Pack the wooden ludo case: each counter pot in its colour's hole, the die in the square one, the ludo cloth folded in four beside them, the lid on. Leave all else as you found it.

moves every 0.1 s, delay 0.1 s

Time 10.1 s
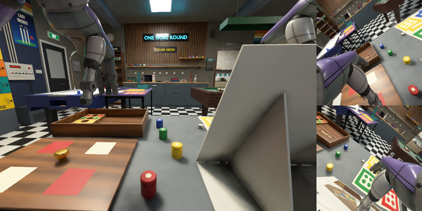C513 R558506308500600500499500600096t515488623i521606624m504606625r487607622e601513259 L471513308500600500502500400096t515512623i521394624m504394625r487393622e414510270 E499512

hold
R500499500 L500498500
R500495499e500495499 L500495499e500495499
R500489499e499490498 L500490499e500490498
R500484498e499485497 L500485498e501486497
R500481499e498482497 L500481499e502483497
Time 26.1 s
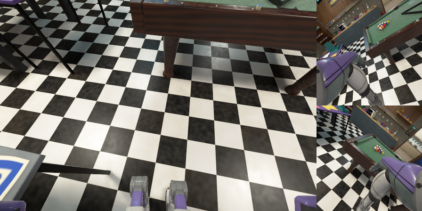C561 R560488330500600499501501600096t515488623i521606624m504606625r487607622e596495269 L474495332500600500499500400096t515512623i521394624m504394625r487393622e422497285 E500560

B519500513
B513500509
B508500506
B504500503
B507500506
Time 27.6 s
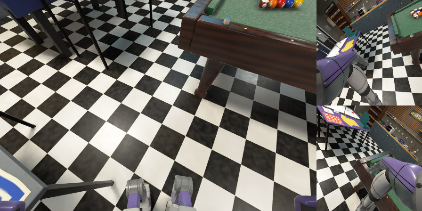C561 R560488330500600500501500600096t515488623i521606624m504606625r487607622e597495266 L474494332500600500499500400096t515512623i521394624m504394625r487393622e423497285 E500560

B566500561
B562500559
B559500556
B552500548
B545499541
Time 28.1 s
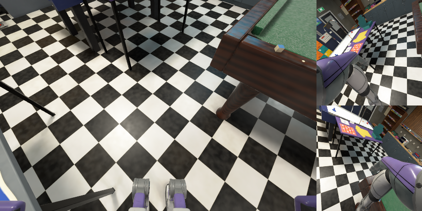C561 R560488330500600499501501600096t515488623i521606624m504606625r487607622e596495271 L474495332500600500499500400096t515512623i521394624m504394625r487393622e422497286 E500560

B535499533
B524499524
B513500513
hold
hold
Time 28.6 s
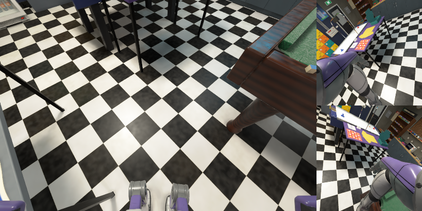C561 R560488330500600499501501600096t515488623i521606624m504606625r487607622e596495271 L474495332500600500499500400096t515512623i521394624m504394625r487393622e422497286 E500560

hold
hold
hold
hold
hold
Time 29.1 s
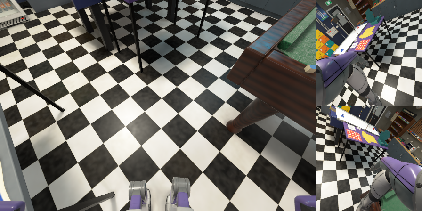C561 R560488330500600500501500600096t515488623i521606624m504606625r487607622e596495272 L474495332500600500499500400096t515512623i521394624m504394625r487393622e422497286 E500560

hold
B502500502
B506500506
B512500511
B518500516
B524500521
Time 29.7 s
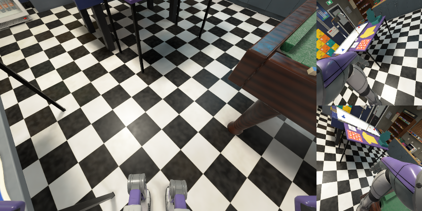C561 R560488330500600500501500600096t515488623i521606624m504606625r487607622e595495274 L474494332500600500499500400096t515512623i521394624m504394625r487393622e421497287 E500560

B529500527
B534501532
B539501536
B544501540
B549501544
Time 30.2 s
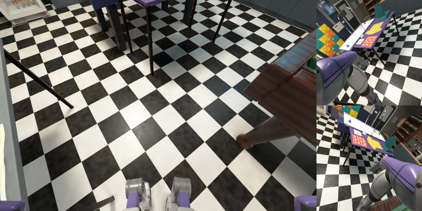C561 R560488330500600500501500600096t515488623i521606624m504606625r487607622e596495272 L474494332500600500499500400096t515512623i521394624m504394625r487393622e422497287 E500560

B553502549
B557502553
B559503555
B562503557
B565503560
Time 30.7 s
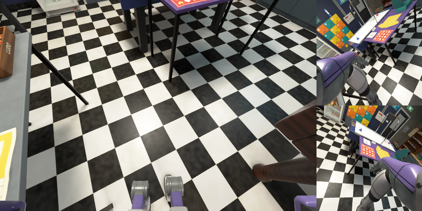C561 R560488330500600500501500600096t515488623i521606624m504606625r487607622e594495277 L474495332500600500499500400096t515512623i521394624m504394625r487393622e420497288 E500560

B568503563
B570503564
B572503566
B575504569
B576504570
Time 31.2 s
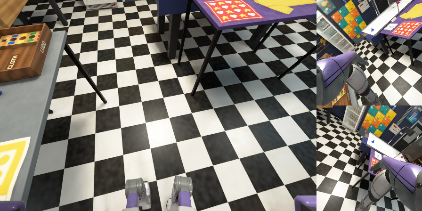C561 R560488330500600500501500600096t515488623i521606624m504606625r487607622e593495279 L474494332500600500499500400096t515512623i521394624m504394625r487393622e419497289 E500560

B575504569
B576504570
B574504569
B574504569
B573504567
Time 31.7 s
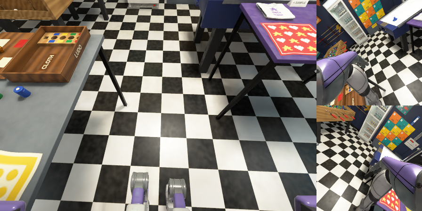C561 R560488330500600499501501600096t515488623i521606624m504606625r487607622e594495278 L474495332500600500499500400096t515512623i521394624m504394625r487393622e419497288 E500560

B572504566
B571503565
B569503563
B567503562
B562503557
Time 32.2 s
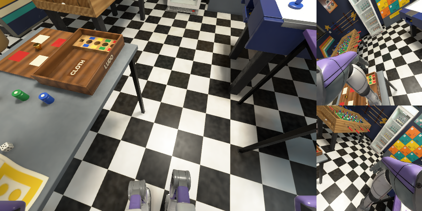C561 R560488330500600500501500600096t515488623i521606624m504606625r487607622e595495272 L474494332500600500499500400096t515512623i521394624m504394625r487393622e422497287 E500560

B559502555
B556502552
B552502548
B547501543
B543501540
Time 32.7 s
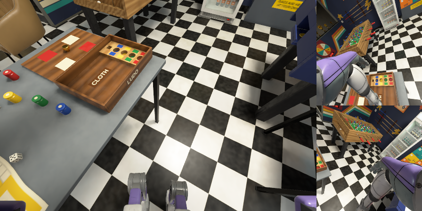C561 R560488330500600499501501600096t515488623i521606624m504606625r487607622e595495271 L474495332500600500499500400096t515512623i521394624m504394625r487393622e422497286 E500560

B538501535
B534501531
B528500526
B523500521
B518500516
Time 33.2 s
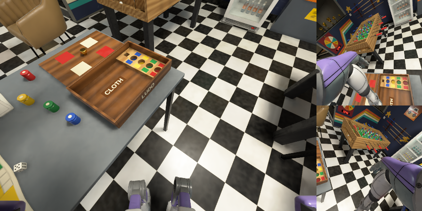C561 R560488330500600499501501600096t515488623i521606624m504606625r487607622e596495271 L474495332500600500499500400096t515512623i521394624m504394625r487393622e422497286 E500560

B512500511
B506500506
B503499504
B503498509
B506497520
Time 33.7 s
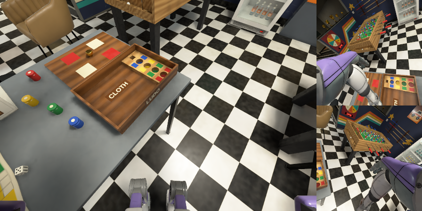C561 R560488330500600500501500600096t515488623i521606624m504606625r487607622e596495273 L474495332500600500499500400096t515512623i521394624m504394625r487393622e422497287 E500560

B509495531
B513494542
B516492550
B519491558
B521490565
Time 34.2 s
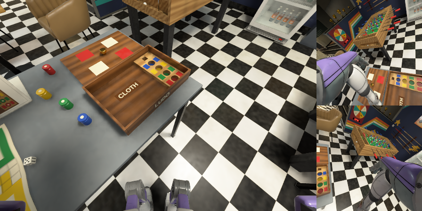C561 R560488330500600500501500600096t515488623i521606624m504606625r487607622e595495275 L474495332500600500499500400096t515512623i521394624m504394625r487393622e420497286 E500560

B523489572
B524489576
B525489580
B525489581
B525488581
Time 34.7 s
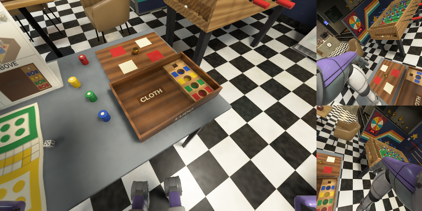C561 R560488330500600500501500600096t515488623i521606624m504606625r487607622e595495272 L474495332500600500499500400096t515512623i521394624m504394625r487393622e422497287 E500560

B525488580
B524489576
B523490573
B522490569
B520491562
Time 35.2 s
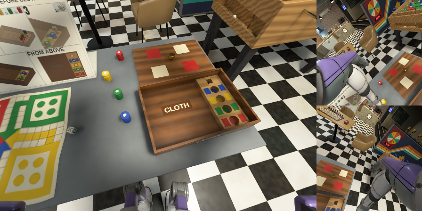C561 R560488330500600499501501600096t515488623i521606624m504606625r487607622e594495275 L474495332500600500499500400096t515512623i521394624m504394625r487393622e420497286 E500560

B517492553
B513493544
B510494535
B507496524
B504498514
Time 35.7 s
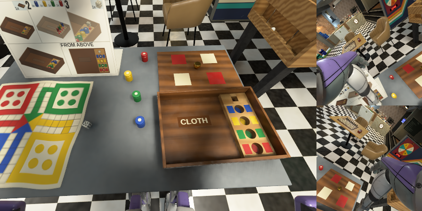C561 R560488330500600499501501600096t515488623i521606624m504606625r487607622e596495272 L474495332500600500499500400096t515512623i521394624m504394625r487393622e422497286 E500560

hold
hold
hold
hold
hold
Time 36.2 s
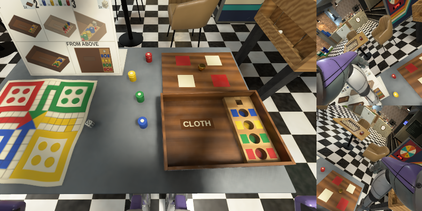C561 R560488330500600500501500600096t515488623i521606624m504606625r487607622e596495272 L474495332500600500499500400096t515512623i521394624m504394625r487393622e422497287 E500560

hold
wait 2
Rr500499500
Ri501500500m501500500r500482501
Ri502500500r501452490
Ri502500500m502500500r502438461
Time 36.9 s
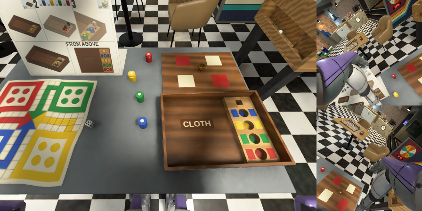C561 R560488330500600500501500600096t515488623i521606624m504606625r487601622e596495272 L474495332500600500499500400096t515512623i521394624m504394625r487393622e422497286 E500560

Rr502458450
Rr502484462
Rr501498481
Rr500500492
R499500500t500502501i500495501m500498500 L499501500t500498501i500502501m500502500r500502500
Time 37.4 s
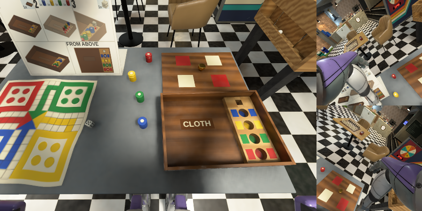C561 R560488330500600500501500600096t515488623i523606624m506606625r490540569e596495272 L474495332500600500499500400096t515512623i521394624m504394625r487393622e422497286 E500560

R492500498498499503500t500507501i500489501m500492500e499498499 L493508499t500493501i500507501m500508500r500508500e489503496
R483501495496499508500t500511501i501486501m500488500e499496498 L486517498500501500500t500489501i500511501m500512500r500512500e477506492
R473501492494498512500t500512501i501488500m500488500e498496500 L477526497500502500500t500488500i500513500m500512500r500512500e465509484
R466502490492498515500t500512500i500489500m500488500e497497501 L471534496500503500500t500488500i500511500m500512500r500512500e458511478
R462503490491497517500t500512500i500489500m500488500e496500503 L468539496500503500500t500488500i500511500m500512500r500512500e457519477
